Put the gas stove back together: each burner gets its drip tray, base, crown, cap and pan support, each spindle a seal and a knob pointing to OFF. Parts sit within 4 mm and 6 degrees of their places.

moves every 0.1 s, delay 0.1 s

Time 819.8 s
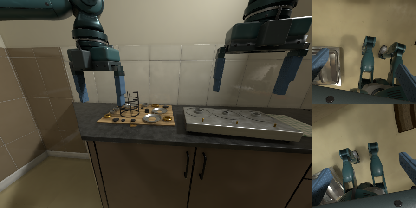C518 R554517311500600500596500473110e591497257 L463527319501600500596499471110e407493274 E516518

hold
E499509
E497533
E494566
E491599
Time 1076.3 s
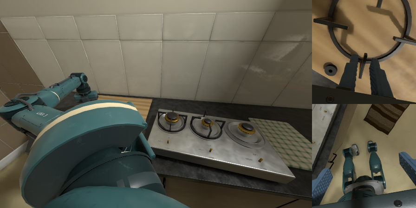C534 R596512249500600500550500413110e586492184 L396611384501600501596499528020e405555310 E560534

L500506500
L500505501
L500504501
L500503501
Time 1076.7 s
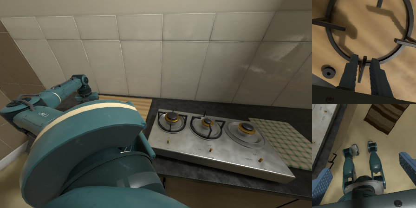C534 R596512249500600500550500413110e586492184 L396614385501600501596499528020e405556311 E560534

L500502500500499500500
hold
hold
L500499500500500500480
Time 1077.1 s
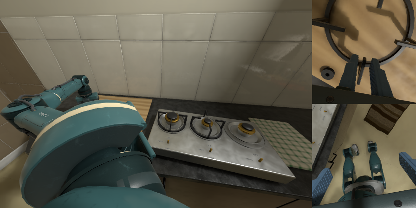C534 R596512249500600500550500413110e586492184 L396614385501600501596499529020e405556311 E560534

hold
hold
hold
hold
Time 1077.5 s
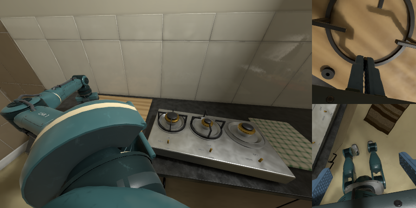C534 R596512249500600500550500413110e586492184 L396614385501600501596499529004e405556311 E560534

hold
L500497499
L500494499
L500489500
L500486500
L500487500
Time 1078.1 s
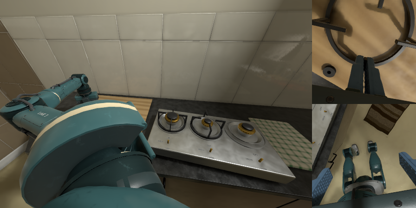C534 R596512249500600500550500413110e586492184 L396612384501600500596499529004e405555310 E560534

L499490500
L499495500
hold
hold
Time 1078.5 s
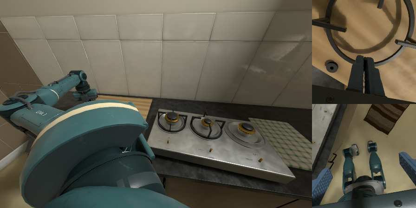C534 R596512249500600500550500413110e586492184 L396608384501600500596499529004e405554310 E560534

L506495501500501500500
L514490503
L524484506501502501500
L533479508501502501500
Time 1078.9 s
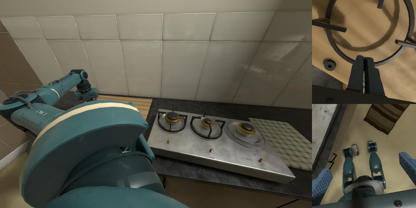C534 R596512249500600500550500413110e586492184 L399606385501600500596499528004e405553311 E560534

L540480509500502500500
L543484510500503499500
L544489510500503500500
L545493509500503500500e509501517
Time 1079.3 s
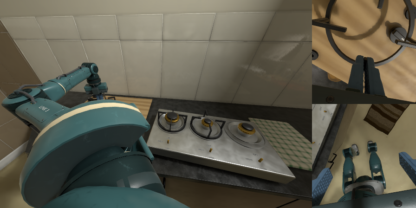C534 R596512249500600500550500413110e586492184 L415598389501600500597499524004e407550315 E560534

L544494510501504500500e511503519
L542493511501504499500
L543493511501504499500
L543493511500503500500
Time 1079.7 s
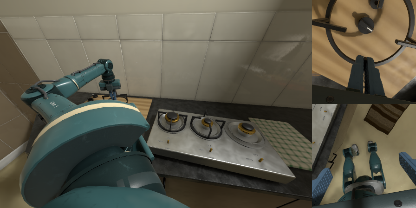C534 R596512250500600500550500413110e586492184 L434595393501600500598499519004e412550323 E560534

L544492512500503500500
L543492511501503500500
L543492509501504500500
L544492507500504500500
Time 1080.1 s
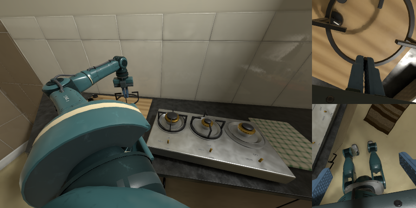C534 R596512249500600500550500413110e586492184 L453593398501600500599499515004e419549333 E560534

L544494505500503500500e522502520
L545496503501503500500
L545496502501504499500
L545495502501504499500
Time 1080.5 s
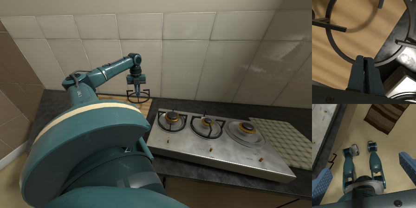C534 R596511249500600500550500413110e586491184 L472590400501600500600499509004e429548342 E560534

L545495502500504500500
L544494501500504500500
L544493498501503500500
L544492494501503500500
